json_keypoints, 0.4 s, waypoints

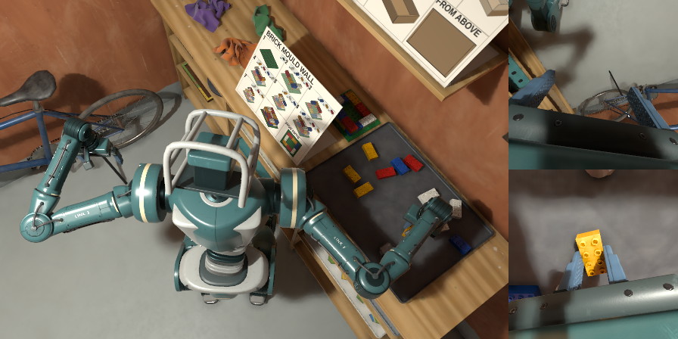R 23 -638 25, 1 0 -100, 58 82 1, 31. L 200 424 117, 0 0 -100, 0 100 0, 110. Base. Camera -377 -117 1320, 42 2 -91, 4 -100 0
{"right": {"points": [21.3, -638.4, 145.1, 7.9, -659.1, 25.0, 37.2, -617.7, 25.3]}, "left": {"points": [199.7, 423.6, 237.5, 200.2, 488.6, 117.5, 200.1, 358.6, 117.5]}, "base": [0.0, 0.0, 0.000]}

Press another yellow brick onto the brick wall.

{"right": {"points": [28.0, -635.4, 176.7, 16.7, -652.7, 56.6, 41.7, -618.2, 56.8]}}
